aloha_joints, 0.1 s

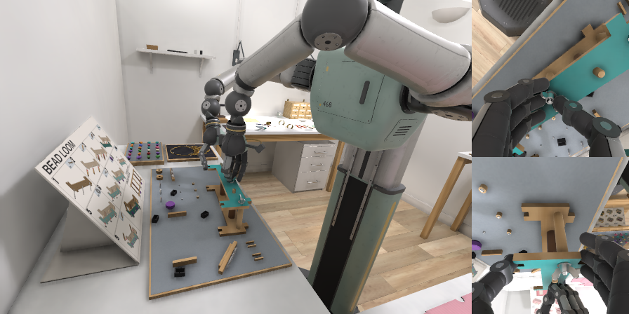R joints 102 79 -121 121 -48 18 -43, 414 -253 108, 4 58 -82, -100 8 1, 75, tips 0 -49 145, 23 44 147, 0 44 147, -23 46 146. L joints 108 -10 -112 94 -64 16 50, 421 -119 128, 0 0 -100, 81 59 0, 8, tips 0 13 144, 23 -11 146, 0 -14 146, -23 -12 146. Torso joints 758. Camera 720 465 456, -43 -82 -37, -90 43 9
[1.890, -0.168, -1.955, 1.639, -1.110, 0.283, 0.875, 0.07, 0.000, 0.013, 0.144, 0.023, -0.011, 0.146, 0.000, -0.014, 0.146, -0.023, -0.012, 0.146, 1.785, 1.377, -2.106, 2.110, -0.831, 0.306, -0.747, 0.60, 0.000, -0.049, 0.145, 0.023, 0.044, 0.147, 0.000, 0.044, 0.147, -0.023, 0.046, 0.146, 0.758]

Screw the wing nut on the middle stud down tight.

[1.888, -0.170, -1.957, 1.637, -1.109, 0.282, 0.871, 0.00, 0.000, 0.006, 0.142, 0.023, -0.008, 0.145, 0.000, -0.011, 0.146, -0.023, -0.009, 0.145, 1.784, 1.376, -2.107, 2.110, -0.831, 0.306, -0.751, 0.57, 0.000, -0.047, 0.145, 0.023, 0.044, 0.147, 0.000, 0.043, 0.147, -0.023, 0.043, 0.146, 0.757]
